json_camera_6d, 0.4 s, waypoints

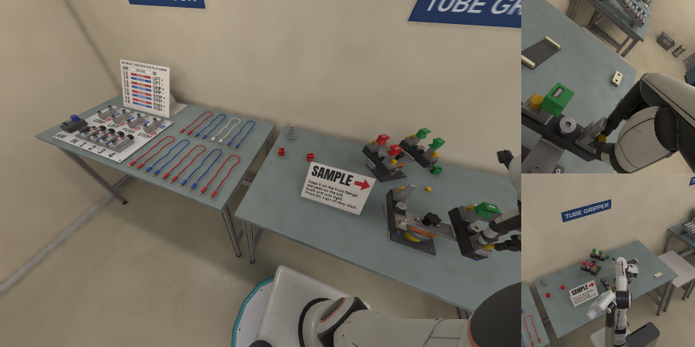R 633 191 467, 0 65 76, 92 29 -25, 4, tips 23 48 177, 23 82 178, 9 64 89, -15 61 79, -31 59 73. Base. Camera 643, 0 -65 -76
{"arm": {"position": [0.633, 0.191, 0.467], "rotation": [0.382, -0.705, 0.597, 0.924, 0.290, -0.250], "gripper": 0.004, "thumb": [0.023, 0.048, 0.177], "index": [0.023, 0.082, 0.178], "middle": [0.009, 0.064, 0.089], "ring": [-0.015, 0.061, 0.079], "little": [-0.031, 0.059, 0.073]}, "base": [0.000, 0.000, 0.000]}

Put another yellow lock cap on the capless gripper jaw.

{"arm": {"position": [0.633, 0.191, 0.467], "rotation": [0.382, -0.705, 0.597, 0.924, 0.289, -0.250], "gripper": 0.008, "thumb": [0.023, 0.044, 0.176], "index": [0.022, 0.085, 0.178], "middle": [0.009, 0.064, 0.089], "ring": [-0.015, 0.060, 0.079], "little": [-0.030, 0.059, 0.073]}, "base": [0.000, 0.000, 0.000]}
